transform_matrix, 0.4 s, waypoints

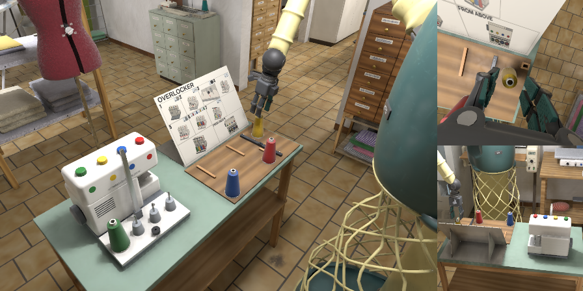R 565 -399 151, 16 -7 -98, -42 -91 0, 52. Camera 402 705 794, 24 -76 -61, -95 -30 0
matrix: 0.892 -0.423 0.159 0.565 -0.417 -0.906 -0.074 -0.399 0.175 0.000 -0.985 0.151; gripper: 0.052

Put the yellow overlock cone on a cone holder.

matrix: 0.892 -0.423 0.159 0.564 -0.417 -0.906 -0.074 -0.399 0.176 0.000 -0.984 0.105
